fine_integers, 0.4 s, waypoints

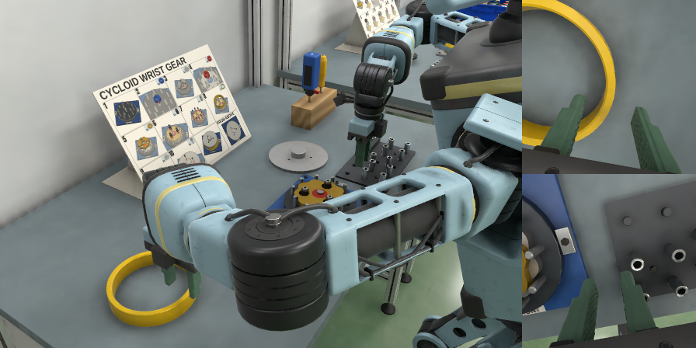R 348 -121 84, 0 0 -100, 0 -100 0, 24. L 458 431 67, 0 0 -100, -100 0 0, 47. Base. Camera 12 855 688, 46 -70 -54, -84 -54 0
34803,-12130,8437,-31391,4,-50,2388,45848,43066,6668,-22182,22215,-61,4708,0,0,0

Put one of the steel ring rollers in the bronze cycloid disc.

34678,-15410,6034,-31413,-2,-2,2388,45861,43064,6612,-22318,22128,-46,4708,-55,-25,3
